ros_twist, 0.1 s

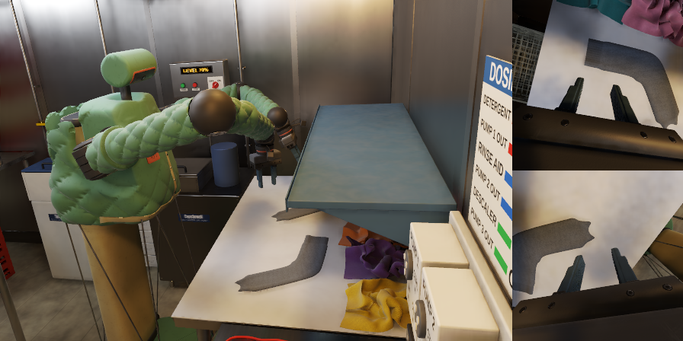R 558 79 1054, 0 -1 -100, -75 -67 0, 45. L 626 380 1053, 42 6 -91, 13 -99 0, 45. Base. Camera 978 -1336 1646, -29 89 -34, 96 28 -8

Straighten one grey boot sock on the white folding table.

right_twist: {linear: {x: 0.016, y: 0.004, z: -0.031}, angular: {x: 0.00, y: 0.00, z: 0.00}}
right_gripper: {position: 0.045}
left_twist: {linear: {x: 0.020, y: 0.002, z: -0.032}, angular: {x: 0.00, y: 0.00, z: 0.00}}
left_gripper: {position: 0.045}
cmd_vel: {linear: {x: 0.000, y: 0.000}, angular: {z: 0.00}}
